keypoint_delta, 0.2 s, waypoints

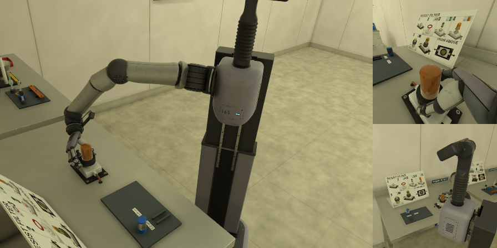R -334 719 883, 64 71 -29, -41 0 -91, 68, tips 13 -1 104, 20 79 105, 5 79 105, -9 34 55. Base. Camera 776, 4 52 85, 100 -7 0

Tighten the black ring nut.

R493499476485502547538503552t500505500i500495500m500495500r500500500 B500500500
